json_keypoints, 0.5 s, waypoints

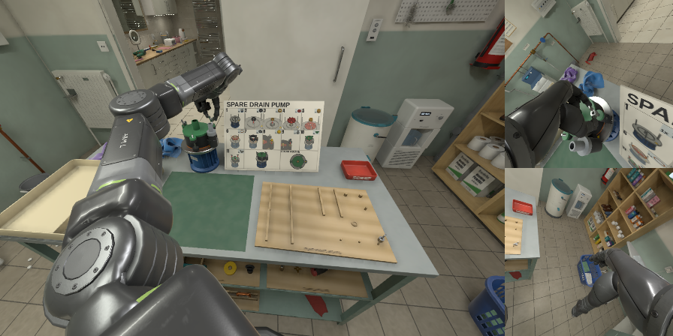R 377 -332 448, 0 0 -100, 100 0 0, 96, tips 15 -12 123, 21 106 124, 4 106 125, -13 107 122, -28 104 102. L 443 692 227, 0 4 -100, 26 -97 -4, 16, tips 15 -25 124, 16 -67 125, 7 -45 63, -10 -43 56, -22 -42 51. Base. Head 45 40. Camera 63 61 563, 52 54 -66, 71 -71 -2
{"right": {"points": [376.4, -332.3, 568.4, 318.5, -332.1, 448.4, 434.5, -332.0, 448.5], "thumb": [14.9, -11.9, 123.1], "index": [21.1, 105.6, 124.2], "middle": [3.9, 106.3, 125.3], "ring": [-12.5, 106.7, 121.6], "little": [-28.2, 104.4, 102.2]}, "left": {"points": [442.9, 687.8, 346.7, 447.7, 675.0, 226.1, 438.3, 710.0, 227.5], "thumb": [14.5, -24.9, 123.9], "index": [15.6, -67.0, 124.9], "middle": [6.5, -45.3, 62.5], "ring": [-10.4, -43.0, 56.1], "little": [-22.2, -42.4, 50.8]}, "base": [0.0, 0.0, 0.000], "head": [0.787, 0.699]}

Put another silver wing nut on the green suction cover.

{"right": {"points": [376.2, -332.6, 568.4, 318.2, -332.5, 448.4, 434.2, -332.3, 448.5]}, "left": {"points": [442.5, 687.6, 342.0, 445.2, 682.5, 221.7, 440.0, 701.9, 222.5], "thumb": [15.0, -34.3, 121.9], "index": [16.9, -56.6, 122.1], "middle": [6.5, -44.5, 63.0], "ring": [-10.5, -43.2, 56.1], "little": [-21.7, -42.0, 51.1]}, "base": [0.1, 0.1, 0.000]}
